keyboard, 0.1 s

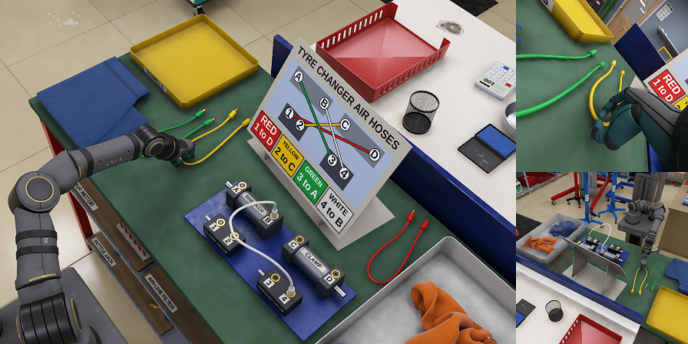R -152 1312 1025, 0 100 1, 74 -1 67, 0, tips 15 30 91, 16 45 92, 5 38 53. Base. Camera 1315, 3 80 61, 100 -4 0

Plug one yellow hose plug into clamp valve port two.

> a5 s12 q2
